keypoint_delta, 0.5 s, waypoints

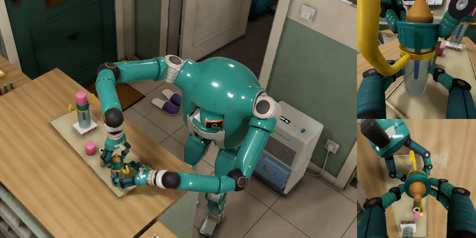R -163 1342 1092, 1 100 0, -74 0 -67, 44, tips 0 -30 145, 12 32 146, -12 31 146. L -160 1423 1090, -92 25 31, 32 0 95, 48, tips 0 33 145, 12 -32 146, -12 -33 146. Base. Camera 1500, 4 71 70, 100 -6 0

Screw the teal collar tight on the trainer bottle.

R501500500500500448498500552t500525492i500479495m500478494 L501501500494501486504501514t500472490i500523494m500523494
